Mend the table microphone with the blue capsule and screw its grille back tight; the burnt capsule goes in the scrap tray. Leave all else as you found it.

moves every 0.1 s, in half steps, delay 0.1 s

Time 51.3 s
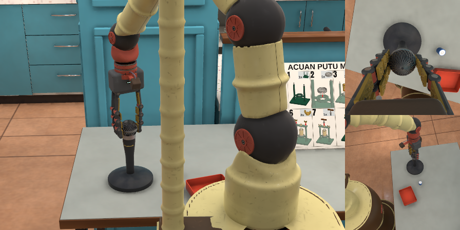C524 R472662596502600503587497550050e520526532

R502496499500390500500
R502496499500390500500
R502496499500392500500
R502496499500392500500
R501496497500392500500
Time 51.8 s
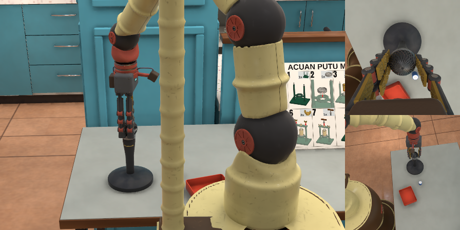C524 R472662595499600504507497600050e520526531

R501496497500390500500
R501496497500390500500
R501496497500392500500
R502496499500392500500
R501496497500390500500
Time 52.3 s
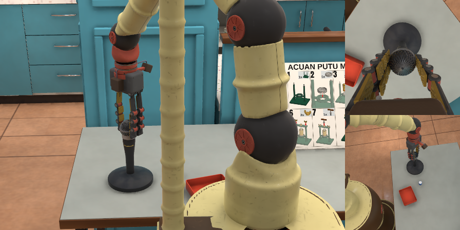C524 R472662595496600501421497561050e520526531

R503496496500390500500
R503496496500402500500
R503496496500440500500
R503496496500478500500
R503496498500496500500
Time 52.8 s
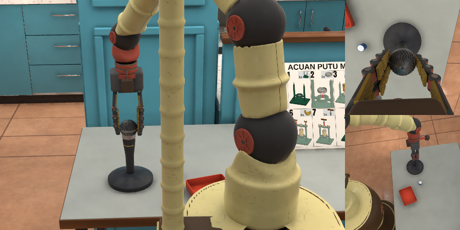C524 R473662595497600498401497489050e520526531

hold
hold
R503494498
R503492498
hold
hold
R503496498500500500525
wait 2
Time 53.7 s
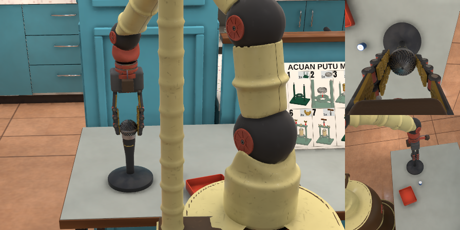C524 R473662595497600498401496489051e520526531

hold
hold
hold
hold
R501496497
